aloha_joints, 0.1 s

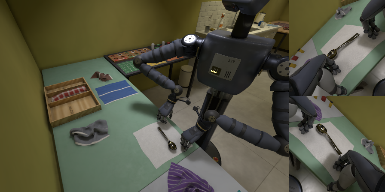R joints 58 51 -123 135 -2 -82 113, 303 -177 15, -4 1 -100, 100 -6 -4, 42, tips 15 -3 124, 21 55 125, 4 55 125, -13 56 122, -30 79 111. L joints 25 29 -73 119 6 -75 52, 359 7 15, -4 1 -100, -89 46 4, 42, tips 15 2 125, 21 -55 125, 4 -55 125, -13 -57 122, -32 -86 110. Torso joints 758. Base. Camera 890 148 732, -59 -53 -61, -68 74 2
[0.443, 0.500, -1.280, 2.075, 0.109, -1.303, 0.912, 0.44, 0.015, 0.002, 0.125, 0.021, -0.055, 0.125, 0.004, -0.055, 0.125, -0.013, -0.057, 0.122, -0.032, -0.086, 0.110, 1.016, 0.892, -2.141, 2.357, -0.041, -1.423, 1.979, 0.44, 0.015, -0.003, 0.124, 0.021, 0.055, 0.125, 0.004, 0.055, 0.125, -0.013, 0.056, 0.122, -0.030, 0.079, 0.111, 0.758, 0.000, 0.000, 0.000]

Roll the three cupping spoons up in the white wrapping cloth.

[0.414, 0.516, -1.291, 2.100, 0.064, -1.305, 0.929, 0.45, 0.015, 0.003, 0.125, 0.021, -0.056, 0.126, 0.004, -0.056, 0.125, -0.013, -0.057, 0.122, -0.033, -0.088, 0.110, 0.987, 0.881, -2.151, 2.365, -0.083, -1.456, 1.989, 0.45, 0.015, -0.003, 0.124, 0.021, 0.056, 0.125, 0.004, 0.055, 0.126, -0.013, 0.056, 0.122, -0.030, 0.078, 0.111, 0.758, 0.000, 0.000, 0.000]
